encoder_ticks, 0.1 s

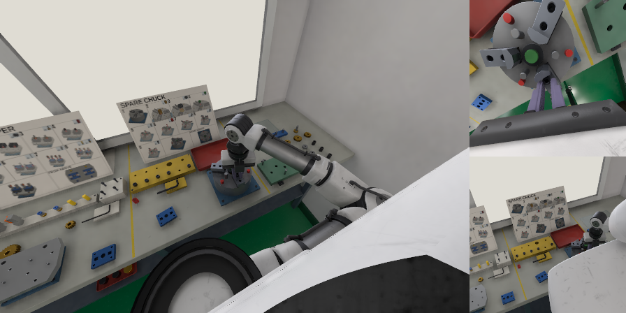R joints 97 84 -82 131 91 -100 53, 547 -195 977, 0 0 -100, -33 -94 0, 13. Torso joints 688. Base. Head -26 49. Camera 240 -34 1477, 60 -29 -75, -44 -90 0
3151,3009,1117,3534,3085,914,2649,13,688,0,0,2048,1754,2601

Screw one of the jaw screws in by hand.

3152,3007,1113,3534,3080,917,2654,28,687,0,0,2048,1755,2601
